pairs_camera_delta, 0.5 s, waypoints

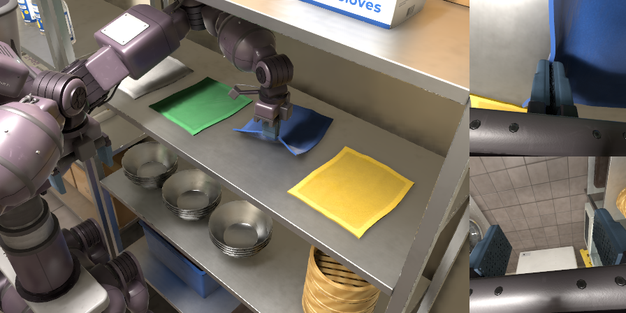R -292 27 876, 0 76 65, 69 -47 55, 94. L 93 -64 1170, 0 77 64, 52 -55 66, 3. Camera 1817, 0 -76 -65

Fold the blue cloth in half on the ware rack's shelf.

R: position x=+0 y=+0 z=+0 | L: position x=+9 y=-17 z=+6 grip=-2
